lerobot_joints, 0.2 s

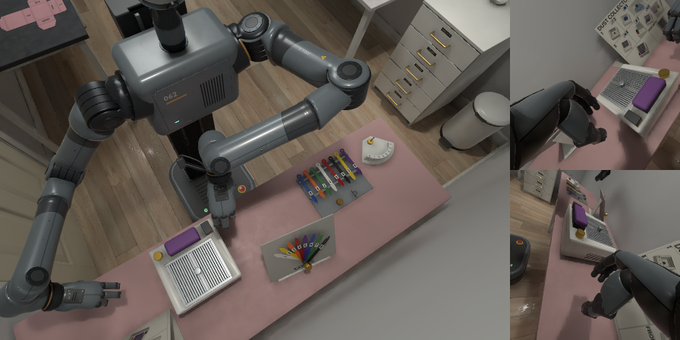R joints -10 41 33 105 80 -99 -63, 390 -496 115, 1 1 -100, 56 83 1, 52, tips 17 12 124, 27 81 125, 6 81 125, -13 40 66. L joints 96 39 -81 118 -120 74 -95, 398 -99 226, 1 -1 -100, -93 37 -1, 38, tips 17 -19 123, 26 -74 125, 6 -74 124, -13 -40 67. Torso joints 688. Base. Camera 612 -144 1043, -31 23 -92, 54 84 3
{"right_j1.pos": -10.2, "right_j2.pos": 41.4, "right_j3.pos": 33.4, "right_j4.pos": 105.1, "right_j5.pos": 80.4, "right_j6.pos": -99.0, "right_j7.pos": -62.6, "right_grip.pos": 54, "right_thumb_x.pos": 17.2, "right_thumb_y.pos": 12.5, "right_thumb_z.pos": 123.7, "right_index_x.pos": 26.6, "right_index_y.pos": 80.9, "right_index_z.pos": 124.8, "right_middle_x.pos": 5.6, "right_middle_y.pos": 81.0, "right_middle_z.pos": 124.5, "right_ring_x.pos": -13.1, "right_ring_y.pos": 40.2, "right_ring_z.pos": 66.4, "left_j1.pos": 96.0, "left_j2.pos": 38.9, "left_j3.pos": -80.6, "left_j4.pos": 118.1, "left_j5.pos": -119.7, "left_j6.pos": 73.8, "left_j7.pos": -95.2, "left_grip.pos": 39, "left_thumb_x.pos": 16.8, "left_thumb_y.pos": -19.4, "left_thumb_z.pos": 123.4, "left_index_x.pos": 26.0, "left_index_y.pos": -73.8, "left_index_z.pos": 125.2, "left_middle_x.pos": 5.6, "left_middle_y.pos": -73.6, "left_middle_z.pos": 124.2, "left_ring_x.pos": -13.1, "left_ring_y.pos": -40.0, "left_ring_z.pos": 66.6, "t1.pos": 687.5, "forward.pos": 0.0, "left.pos": 0.0, "turn_left.pos": 0.0}

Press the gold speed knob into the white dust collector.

{"right_j1.pos": -10.3, "right_j2.pos": 41.4, "right_j3.pos": 33.3, "right_j4.pos": 105.1, "right_j5.pos": 80.4, "right_j6.pos": -99.0, "right_j7.pos": -62.6, "right_grip.pos": 54, "right_thumb_x.pos": 17.5, "right_thumb_y.pos": 12.2, "right_thumb_z.pos": 123.7, "right_index_x.pos": 26.3, "right_index_y.pos": 80.9, "right_index_z.pos": 124.8, "right_middle_x.pos": 5.6, "right_middle_y.pos": 80.9, "right_middle_z.pos": 124.5, "right_ring_x.pos": -13.2, "right_ring_y.pos": 40.2, "right_ring_z.pos": 66.5, "left_j1.pos": 94.9, "left_j2.pos": 48.1, "left_j3.pos": -80.7, "left_j4.pos": 124.0, "left_j5.pos": -118.5, "left_j6.pos": 71.7, "left_j7.pos": -98.1, "left_grip.pos": 39, "left_thumb_x.pos": 16.7, "left_thumb_y.pos": -18.7, "left_thumb_z.pos": 123.5, "left_index_x.pos": 26.0, "left_index_y.pos": -73.8, "left_index_z.pos": 125.2, "left_middle_x.pos": 5.6, "left_middle_y.pos": -73.7, "left_middle_z.pos": 124.2, "left_ring_x.pos": -13.1, "left_ring_y.pos": -40.0, "left_ring_z.pos": 66.8, "t1.pos": 687.5, "forward.pos": 0.0, "left.pos": 0.0, "turn_left.pos": 0.0}
